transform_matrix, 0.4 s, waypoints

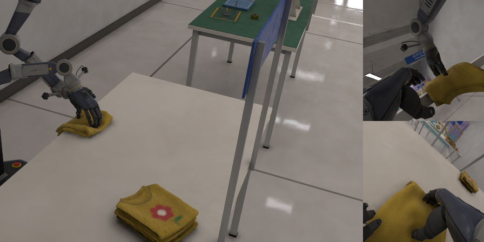R 497 -16 22, -3 0 -100, 100 -5 -3, 80, tips 15 -1 124, 21 95 125, 4 94 126, -13 95 121, -27 92 108. L 415 85 7, 83 -37 -43, -39 18 -90, 72, tips 15 -3 124, 21 -90 126, 3 -90 125, -13 -91 121, -28 -92 108. Base. Camera 1428 -1484 1051, -29 82 -50, 91 39 11
right matrix: 0.049 0.998 -0.032 0.497 0.999 -0.049 -0.003 -0.016 -0.005 -0.032 -0.999 0.022; gripper: 0.080; thumb: 0.015 -0.001 0.124; index: 0.021 0.095 0.125; middle: 0.004 0.094 0.126; ring: -0.013 0.095 0.121; little: -0.027 0.092 0.108
left matrix: -0.409 -0.390 0.825 0.415 -0.913 0.175 -0.370 0.085 -0.001 -0.904 -0.427 0.007; gripper: 0.072; thumb: 0.015 -0.003 0.124; index: 0.021 -0.090 0.126; middle: 0.003 -0.090 0.125; ring: -0.013 -0.091 0.121; little: -0.028 -0.092 0.108
base: 0.000 0.000 0.000

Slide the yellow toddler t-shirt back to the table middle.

right matrix: 0.049 0.998 -0.032 0.498 0.999 -0.049 -0.003 -0.016 -0.005 -0.032 -0.999 0.022; gripper: 0.081; index: 0.021 0.094 0.125; little: -0.027 0.095 0.106
left matrix: -0.388 -0.426 0.818 0.413 -0.922 0.176 -0.346 0.118 0.003 -0.888 -0.461 0.014; gripper: 0.073; middle: 0.004 -0.090 0.126
